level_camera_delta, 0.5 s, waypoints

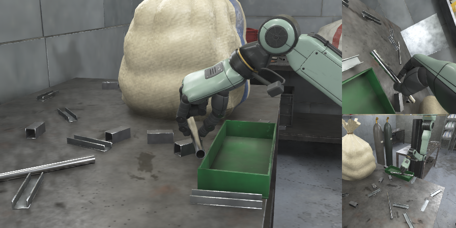R 54 268 852, -11 91 40, -99 -10 -3, 1, tips 20 46 148, 21 78 150, 8 54 76, -14 52 68. Camera 373, 0 26 96, 100 1 0

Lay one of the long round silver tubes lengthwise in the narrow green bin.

R597514570500537508499t502517494i502483495m500500500r500500500
